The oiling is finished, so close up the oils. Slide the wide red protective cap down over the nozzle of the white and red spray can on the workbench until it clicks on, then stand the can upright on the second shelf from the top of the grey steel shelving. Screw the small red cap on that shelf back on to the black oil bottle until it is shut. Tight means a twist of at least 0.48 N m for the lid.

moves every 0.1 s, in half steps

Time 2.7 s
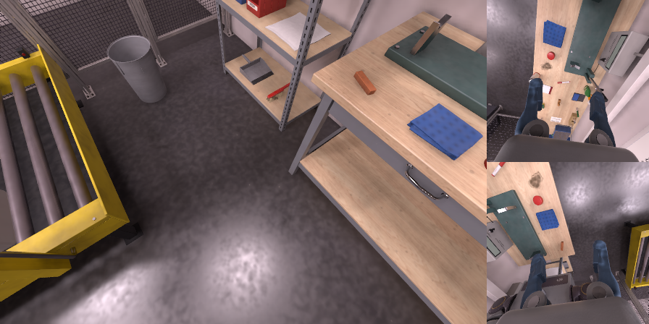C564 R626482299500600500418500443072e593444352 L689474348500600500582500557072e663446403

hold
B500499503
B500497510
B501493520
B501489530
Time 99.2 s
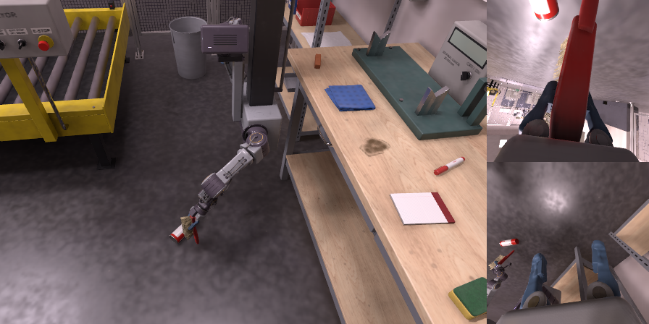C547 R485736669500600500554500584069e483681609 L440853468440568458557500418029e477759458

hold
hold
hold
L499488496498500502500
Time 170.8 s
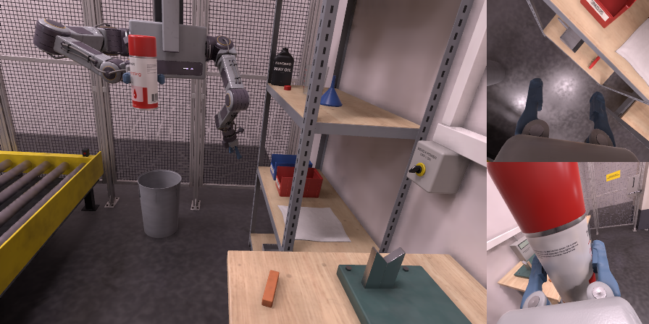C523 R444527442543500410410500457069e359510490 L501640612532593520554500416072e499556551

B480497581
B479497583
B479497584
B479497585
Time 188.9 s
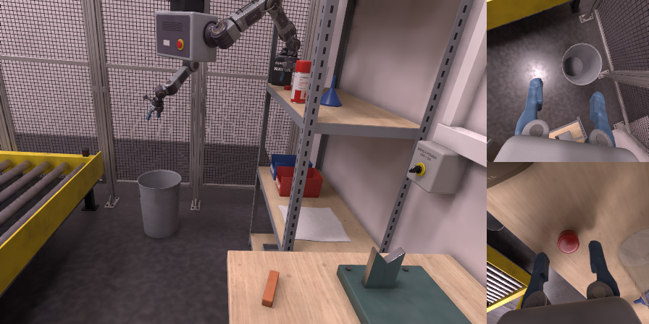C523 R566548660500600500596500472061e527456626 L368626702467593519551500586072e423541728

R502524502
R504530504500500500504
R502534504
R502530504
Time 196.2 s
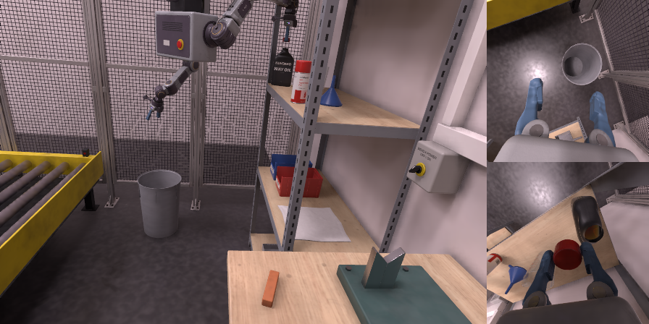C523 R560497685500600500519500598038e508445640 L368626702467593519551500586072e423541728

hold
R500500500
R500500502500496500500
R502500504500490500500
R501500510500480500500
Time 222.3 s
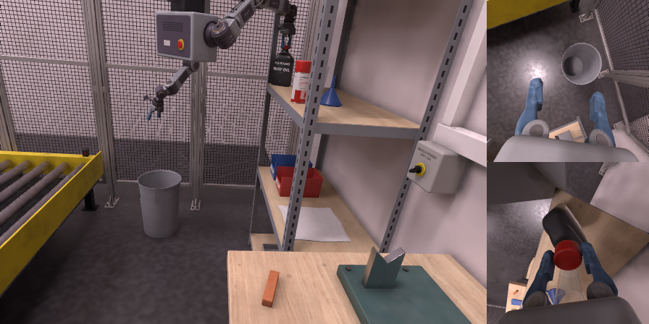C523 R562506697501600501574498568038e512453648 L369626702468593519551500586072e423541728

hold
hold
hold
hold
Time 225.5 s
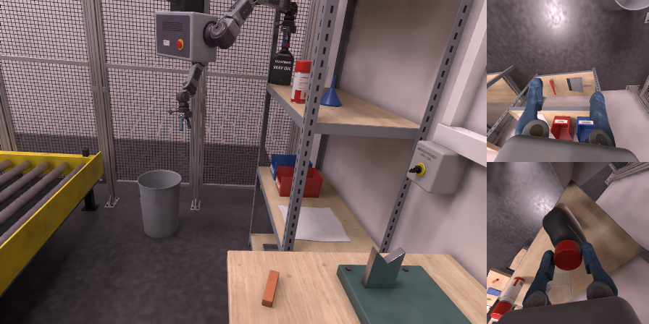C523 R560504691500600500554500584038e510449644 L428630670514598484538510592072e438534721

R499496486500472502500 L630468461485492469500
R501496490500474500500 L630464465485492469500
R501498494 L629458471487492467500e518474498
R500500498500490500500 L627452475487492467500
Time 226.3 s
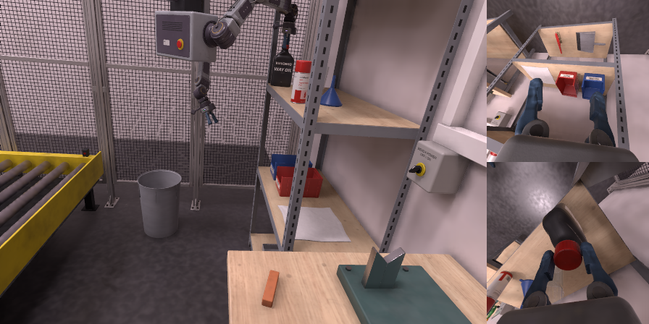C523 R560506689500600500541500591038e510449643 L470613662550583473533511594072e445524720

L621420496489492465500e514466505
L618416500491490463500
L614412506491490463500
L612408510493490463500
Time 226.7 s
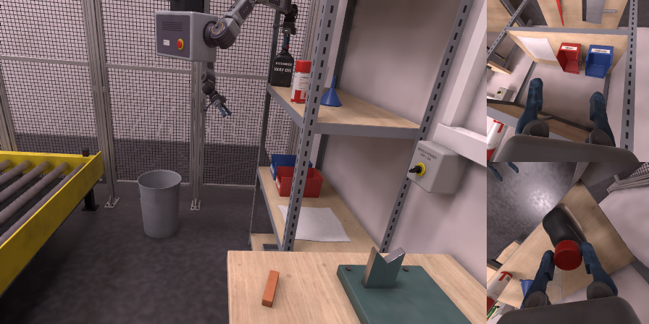C523 R560506689500600500541500591038e510449643 L490599662566569472530509595072e448517721

L609402514493490463500
L607396517493490463500
L600392523493488463500e505460510
L596388528495488463500
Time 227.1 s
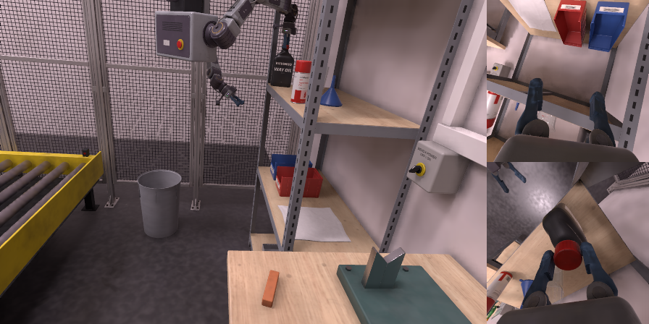C523 R560506689500600500541500591038e510449643 L507582665581553474526507596072e449510722

L591388534495488463500
L587384540497488464500
L581384543497486464500
L574384547497486464500e495466512
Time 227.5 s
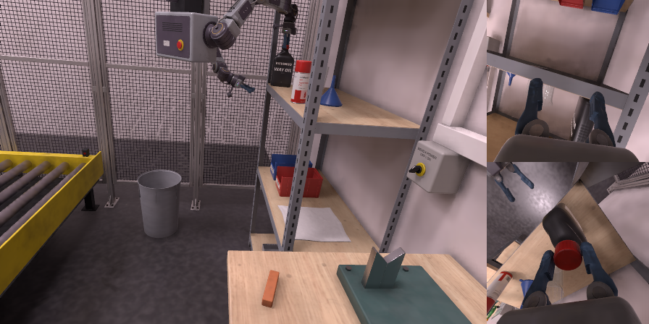C523 R560506689500600500541500591038e510449643 L521563672591535480520503598072e450502724

L566384552497484464500
L559382555497484464500
L551384557499484466500
L543388554499484468500
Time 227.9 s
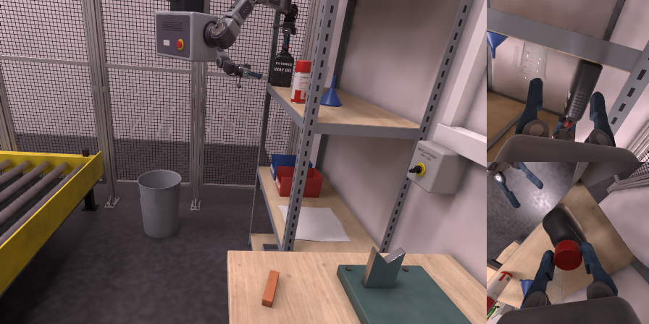C523 R560506689500600500541500591038e510449643 L531543681598516488512501599072e449496726

L534400551500486472500
L528416547500486476500
L521434538500490480500
L516450527499492486500e494492505
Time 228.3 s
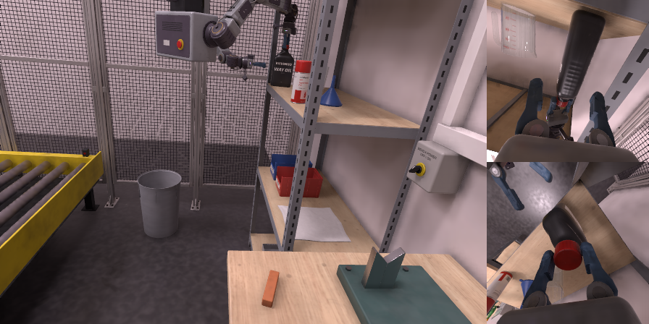C523 R560506689500600500541500591038e510449643 L535530688600503495505500600072e447491727

L509470517
hold
L500496504500498498500
hold
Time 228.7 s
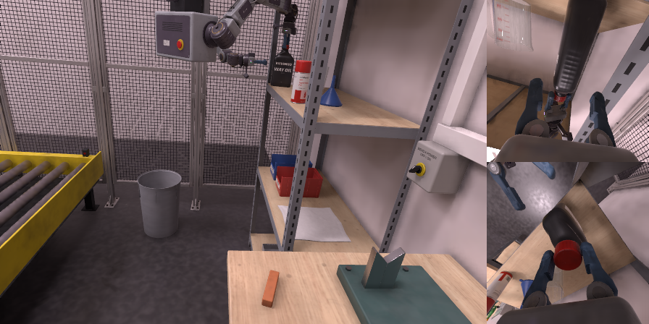C523 R560506689500600500541500591038e510449643 L536527690600500497503500600072e447490728

L500500500500500498500
hold
hold
hold
L512500499
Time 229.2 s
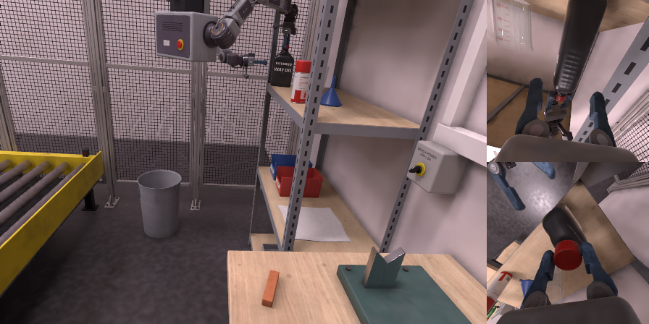C523 R560506689500600500541500591038e510449643 L536527690600500497503500600072e447491728

L526500496
L545500494
L555502493
L565500494
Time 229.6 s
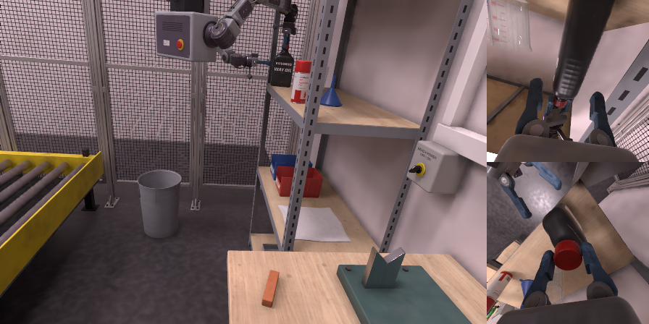C523 R560506689500600500541500591038e510449643 L542527689600499497503500600072e449493725

L567500496
L564498498
L556500499
L544500498
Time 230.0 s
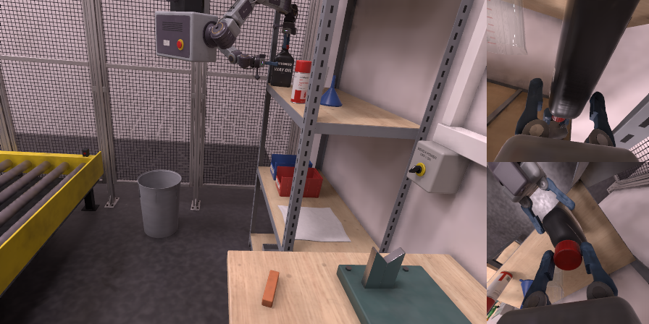C523 R560506689500600500541500591038e510449643 L553527688600499497503500600072e453497719

L532500499
L520500500
hold
hold
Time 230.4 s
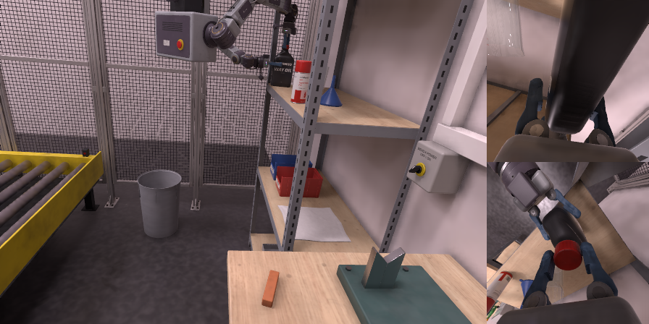C523 R560506689500600500541500591038e510449643 L557527688600500497503500600072e454499716

hold
hold
L500500500500500500470
hold
hold
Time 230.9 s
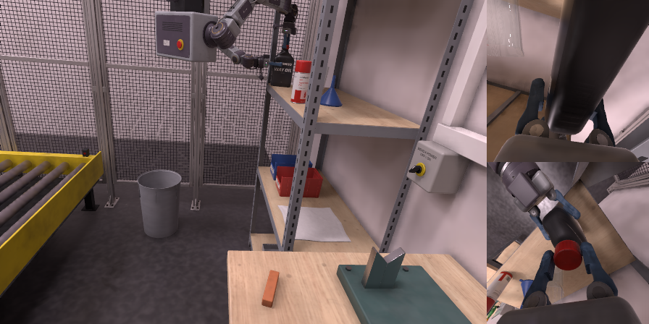C523 R560506689500600500541500591038e510449643 L557527688600500497503500600064e454499716

hold
hold
hold
hold
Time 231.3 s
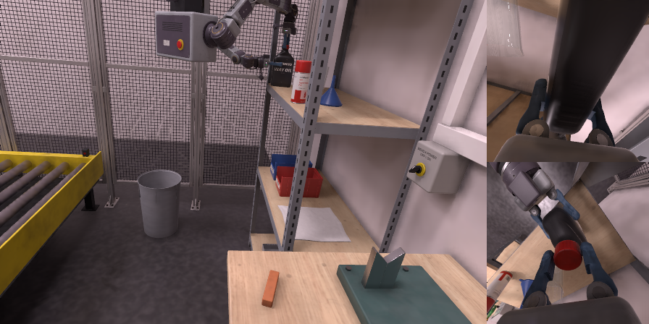C523 R560506689500600500541500591038e510449643 L557527689600500497503500600059e454499716

hold
hold
hold
R500500500500516500500
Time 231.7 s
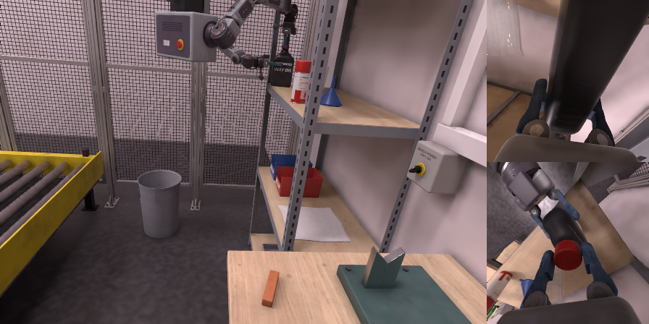C523 R560506689500600500541500591038e510449643 L557527689600500497503500600059e454499716

R500502500500530500500
R500502500500530500500
hold
hold
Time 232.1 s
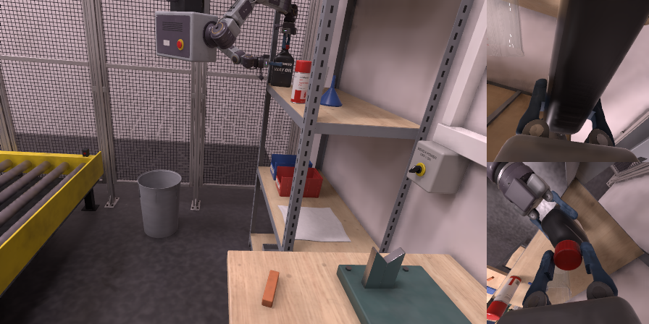C523 R560506689500600500552500586038e510449643 L557527689600500496504500600059e454499716

hold
hold
R500502502500516500500
R500504502500526500500
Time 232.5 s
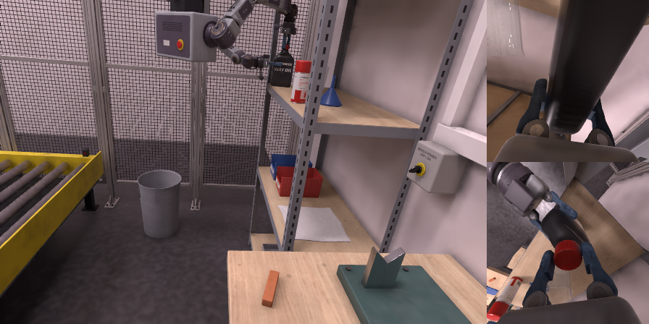C523 R560506689500600500555500584038e510449643 L557527689600500496504500600059e454499716

R500504500500524500500
hold
R500504500500510500500
hold
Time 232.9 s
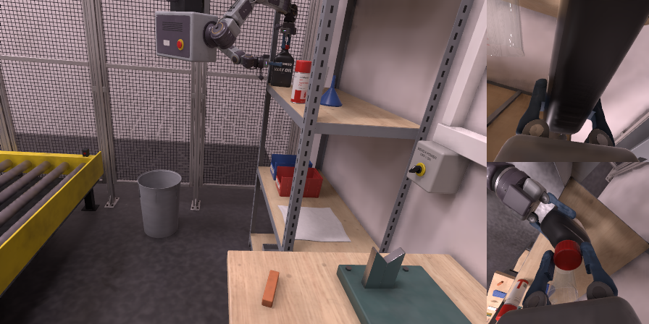C523 R560506689500600500560500580038e510449643 L557527689600500495505500600059e454499717

hold
hold
R500508500500506500514
R500508500500506500507
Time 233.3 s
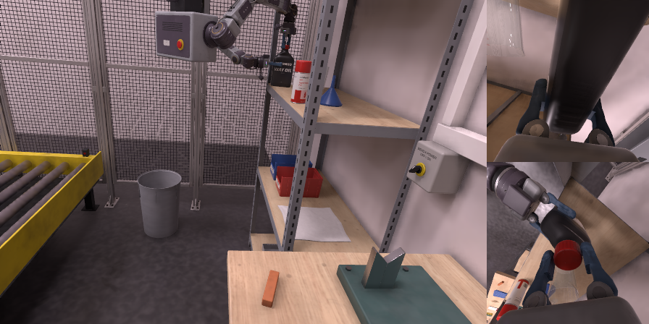C523 R560506689500600500561500580040e510449643 L557527689600500495505500600059e454499717

hold
hold
R500496500
R500490500
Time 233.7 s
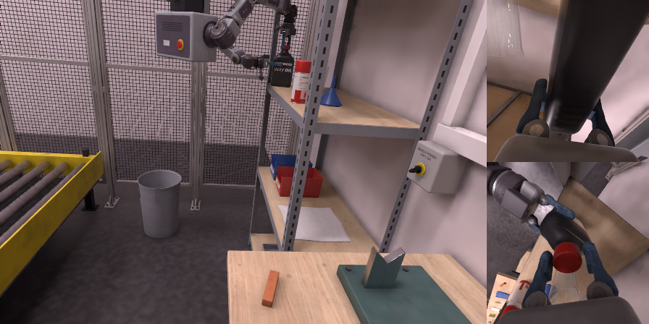C523 R560507689500600500562500578045e510449643 L557527688600499497503500600059e454499716

R500488500
hold
hold
hold
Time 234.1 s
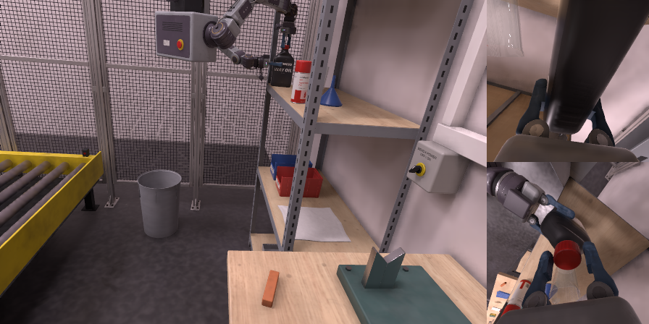C523 R560505689500600500562500578045e510448643 L557527688600499497503500600059e454499716

R500498500500500500482
hold
hold
hold
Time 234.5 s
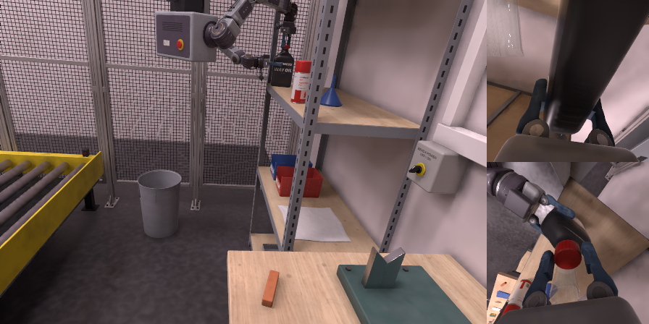C523 R560505689500600500562500578039e510448643 L557527688600500497503500600059e454499716

hold
hold
hold
hold
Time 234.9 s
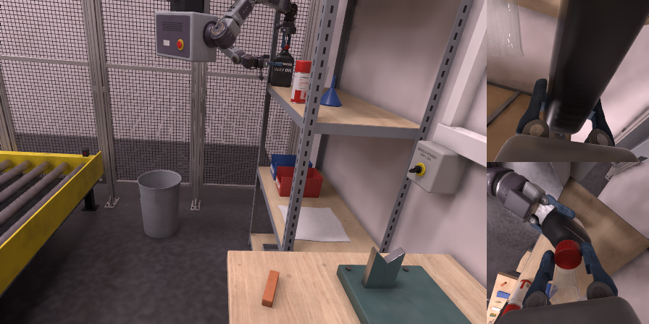C523 R560505689500600500562500578038e510448643 L557527688600500497503500600059e454499716

hold
hold
R502500500500508500500
R502500500500514500500
R502500500500514500500
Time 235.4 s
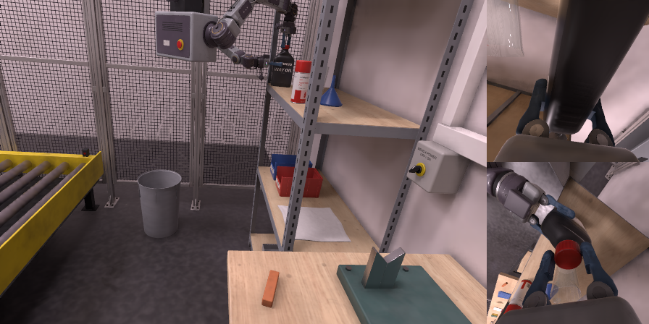C523 R560505689500600499564500577038e510449643 L557527688600500496504500600059e454499716

hold
hold
hold
L500500498500496500514
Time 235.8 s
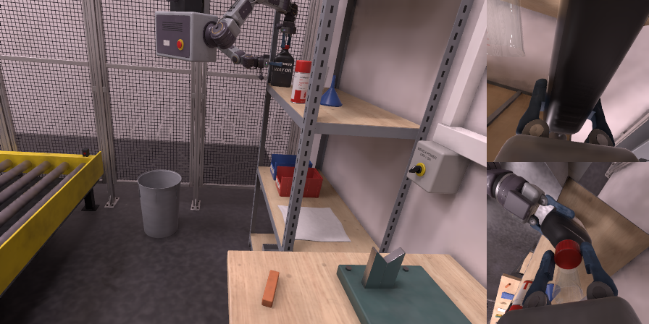C523 R560505689500600499566500576038e510449643 L557527688600500495505500600059e454499716

hold
hold
R500500500
hold
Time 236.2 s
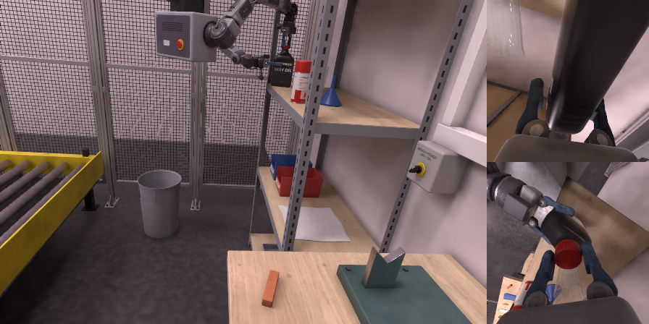C523 R560505689500600500567500574038e510449643 L557527688600500496504500600072e454499716

hold
hold
hold
L488500501
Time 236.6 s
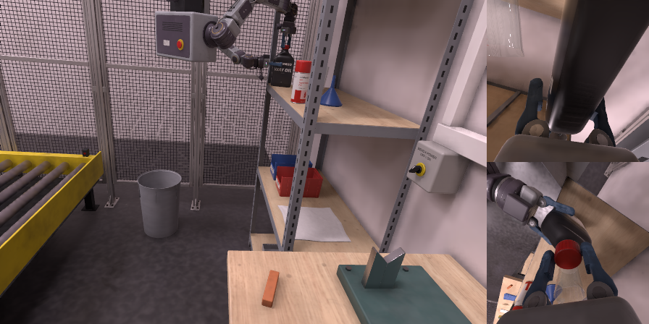C523 R560505689500600500567500574038e510448643 L557527688600500497503500600072e454499716

L474498502
L453498504
L439496505e476478542
L431498506
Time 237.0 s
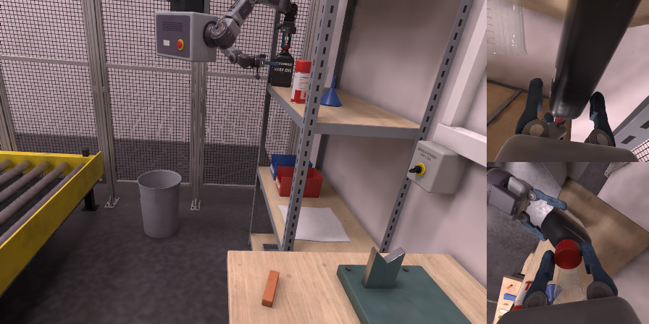C523 R560505689500600500567500574038e510448643 L551527688600500497503500600072e452496721

L429500504
R500496500 L429500504
R500492500 L428500502
R500486500 L426498502
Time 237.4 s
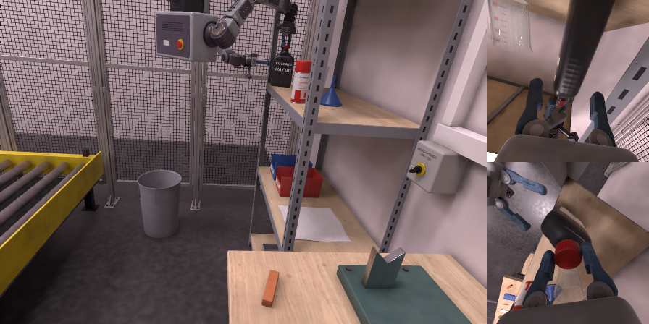C523 R560505689500600500567500574038e510448643 L539527689600500497503500600072e448491727

R500482500500502500500 L428498502
R502482504500506500500 L433498504
R503488510500510500500 L441500505
R504488518500512500500 L453500504
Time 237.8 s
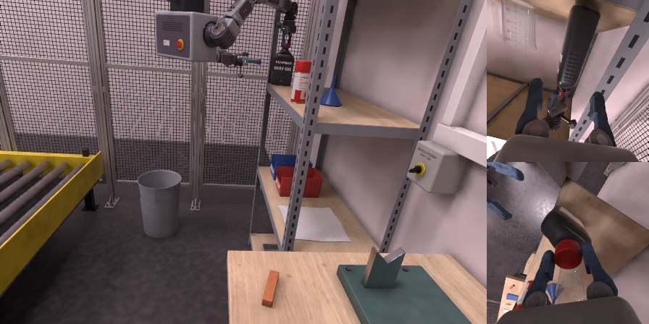C523 R560503689500600499569500572038e510449643 L527527689600500497503500600072e445487729

R504488524500512500500 L466502501
R504490528500512500500 L482500500
R506494529500512500500
R506494529500512500500
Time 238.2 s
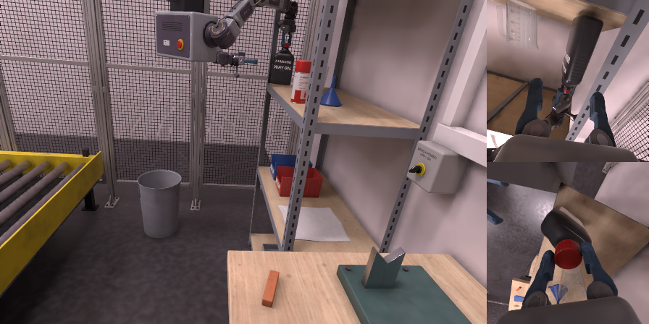C523 R561503694500600499574501567038e512452646 L522527689600500497503500600072e445486729

R504494524500512498500
R504496518500510498500
R503498510500510500500
R501504506500506500500 L500500500
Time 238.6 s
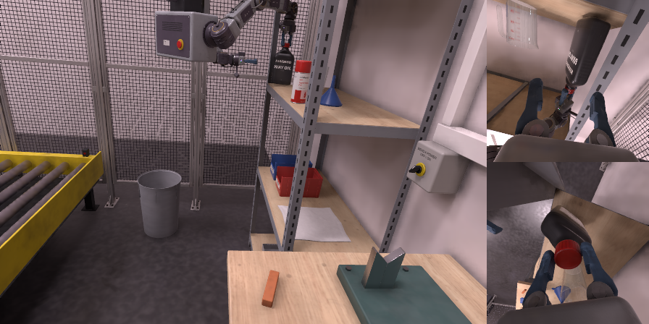C523 R561503697500600499579500562038e513455649 L522527689600500497503500600072e445486728

R500508502
R500510502
R500508500
hold
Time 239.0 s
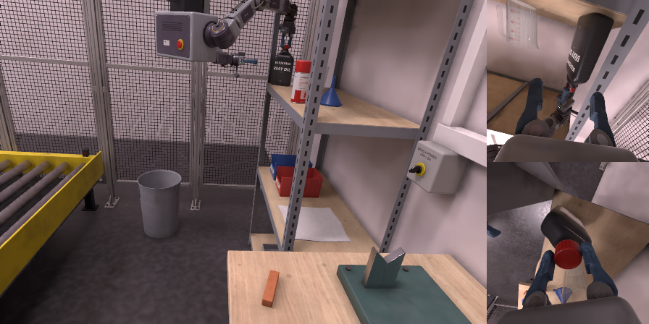C523 R561505697500600499579500561038e513455649 L522527689600500497503500600072e446486728

hold
hold
R500500500
R502502500
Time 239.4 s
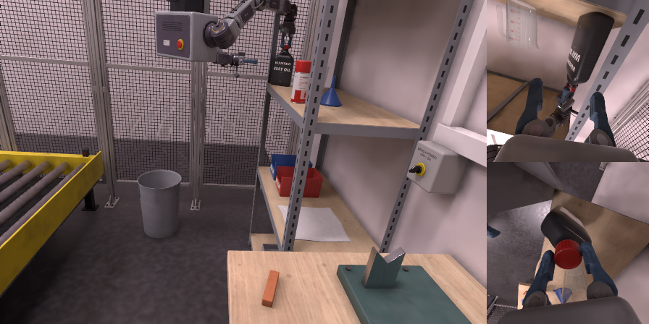C523 R561505697500600499579500561038e513455649 L522527689600500497503500600072e446486728

R500504500
R500506500
hold
hold
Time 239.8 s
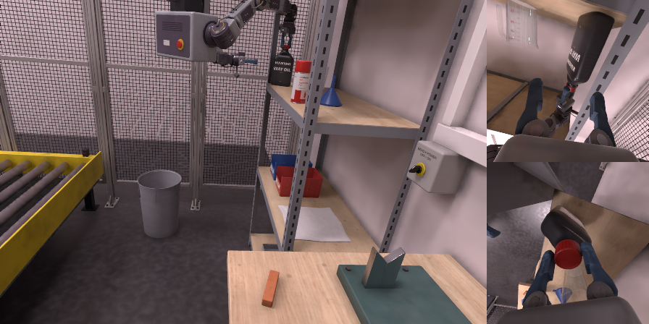C523 R561505697500600499579500561038e513455649 L522527689600500497503500600072e446486728

hold
R502512500500500500523
hold
hold
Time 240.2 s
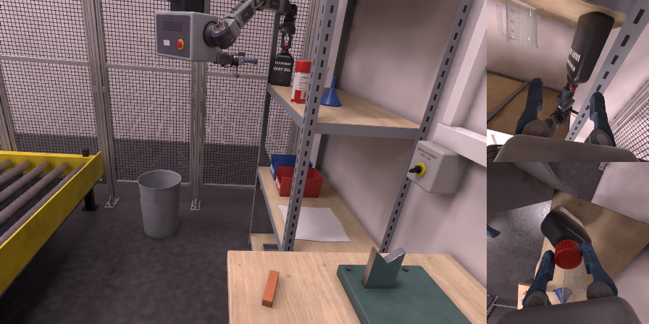C523 R561505697500600499579500561039e513455649 L522527689600500497503500600072e446486728

R500510500
hold
hold
hold
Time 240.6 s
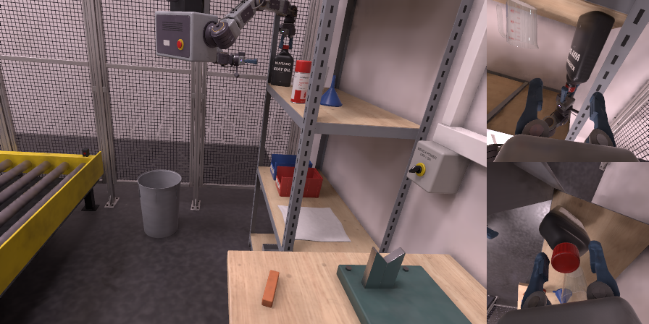C523 R561507697500600499579500561061e513455649 L522527689600500497503500600072e446486728

hold
hold
hold
R500486500
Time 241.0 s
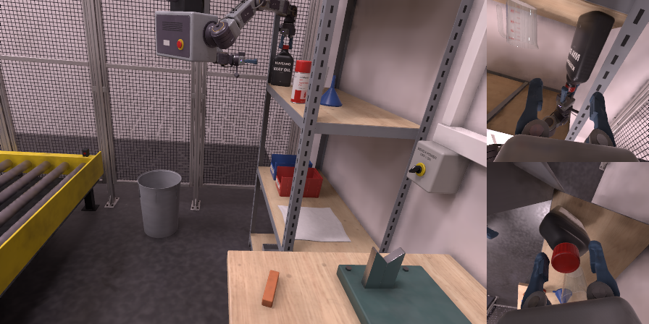C523 R561506697500600499579500561061e513455649 L522527689600500497503500600072e446486728

R500472500
R502458500
R502452498
R499458490
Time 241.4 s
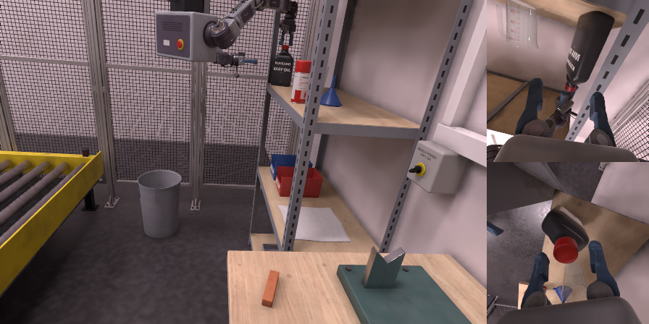C523 R562501697500600499579500561061e513455649 L522527689600500497503500600072e446486728

R494468479
R487480465
R480488452
R474494448
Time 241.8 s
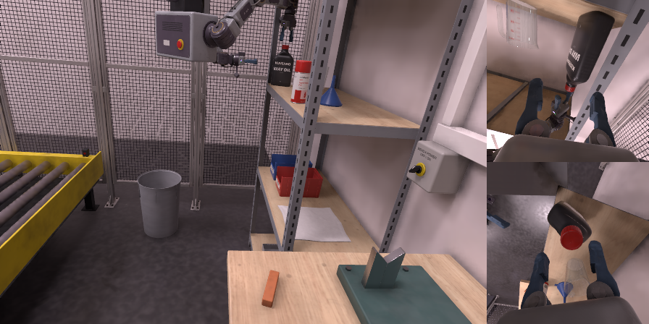C523 R560496692500600500579500561061e510450645 L522527689600500497503500600072e446486728

R472496447
R472498453
R475500460
R479502468
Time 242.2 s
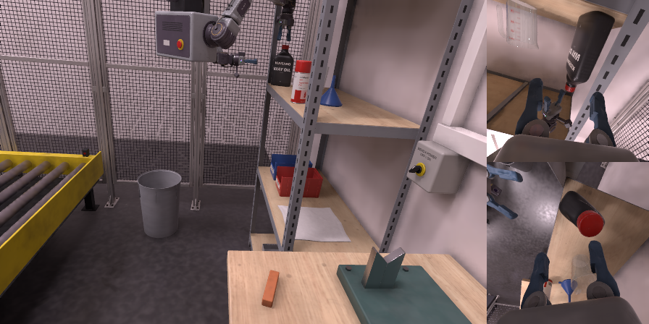C523 R556496684500600500579500561061e505443638 L522527689600500497503500600072e446486728

R484502479
R489500487
hold
hold
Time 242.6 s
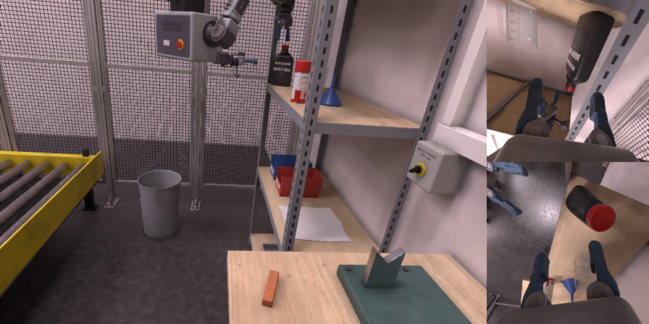C523 R553496681500600500579500561061e502441636 L522527689600500497503500600072e446486728

hold
B499501500
B495505500
B486514500
B475524500
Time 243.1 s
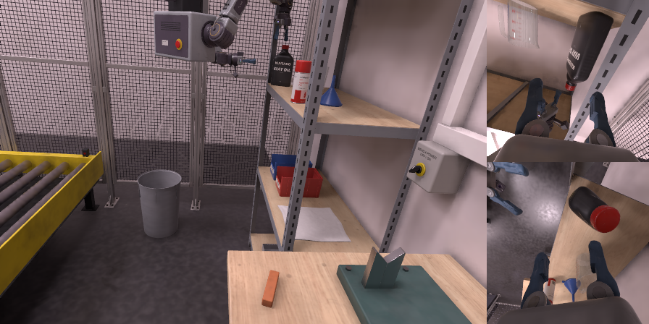C523 R550496681500600499579500561061e499441636 L519527689600500497503500600072e442486728

B466533500
B461539500
B458542499
B457542499
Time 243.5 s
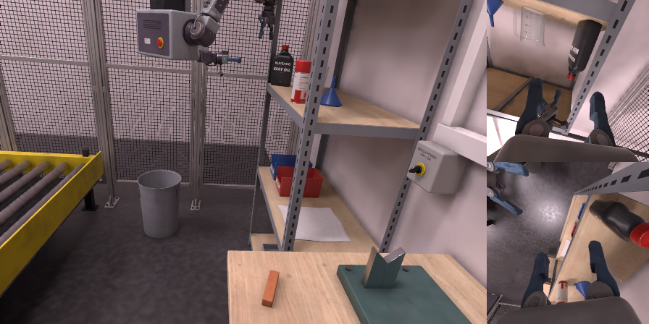C523 R527496680500600499579500561061e476441635 L496527688600500497503500600072e419486727

L500500500 B460539500
B466534500
B474526500
B483517500
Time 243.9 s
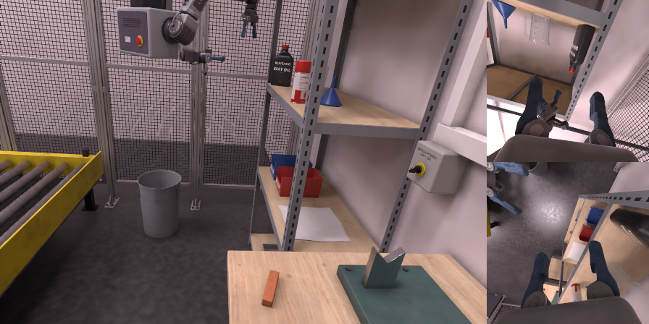C523 R506496679500600499579500561061e455441634 L475527686600500497503500600072e398486726

B493507500
hold
hold
hold
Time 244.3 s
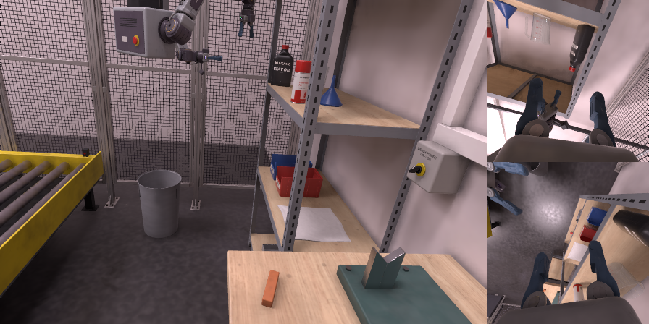C523 R504496679500600499579500561061e453441633 L473527686600500497503500600072e396486726

hold
hold
hold
hold
